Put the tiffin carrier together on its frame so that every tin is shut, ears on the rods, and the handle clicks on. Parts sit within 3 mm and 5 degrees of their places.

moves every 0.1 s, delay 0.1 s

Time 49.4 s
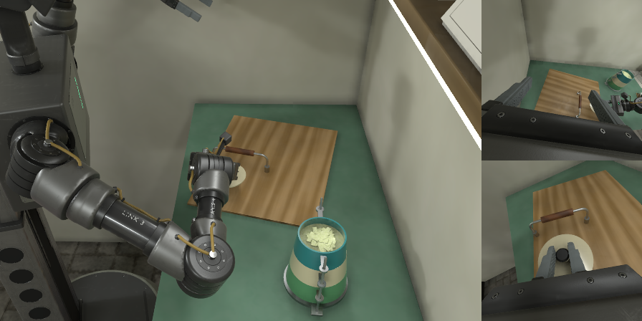C539 R487715507525562575595500469025e478683394 L470630586584551481478499402110e398557555

R514488480500508500500
R521481469500512500500
R526477462500515500500
R529475457500516500500
R530475455500517500500
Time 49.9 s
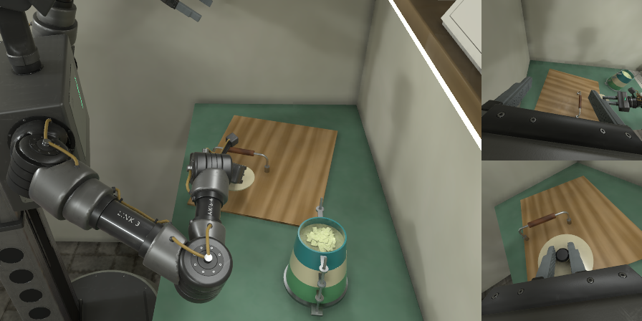C539 R494708495536562570589500454025e478676386 L470630586584551481478499402110e398557555

R529474455500517500500
R529474454500518500500e493467476
R527474453499517500500
R526475453499517500500
R526475452500517500500
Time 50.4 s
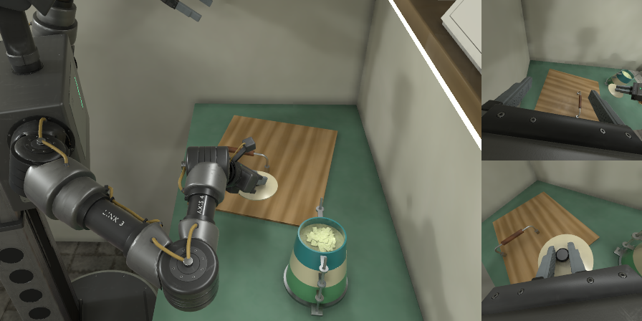C539 R509695471556562556571500429025e474661372 L470630586584551481478499402110e398557555

R526475452500517500500
R525475451500517500500
R524475451499517500500e488471483
R524476452499517500500e487469484 Le500501500
R525479452500517500500e487476486
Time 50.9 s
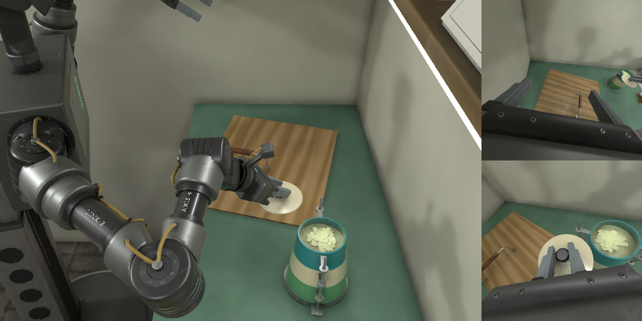C539 R522682446569562537547501411025e467648361 L470630586584551481478499402110e398557555

R527488457500516500500e490489491
R531497463500514500500e494496495
R532510476499509500500e501506500
R530519488500506499500e503512502
R523522497500503499500e504513503
